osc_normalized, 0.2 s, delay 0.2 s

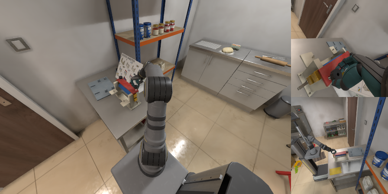R 478 -242 220, 0 2 -100, 97 25 1, 25, tips 8 20 104, 19 57 105, 3 58 105. Base. Head -43 47. Camera -2 103 716, 50 -47 -73, -69 -73 0

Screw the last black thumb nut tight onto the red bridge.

[0.004, -0.004, -0.019, 0.000, 0.000, 0.000, 0.73, 0.007, 0.003, -0.003, 0.000, 0.000, 0.000, 0.000, 0.000, 0.000, 0.000, 0.000, 0.000, 0.000, 0.000]
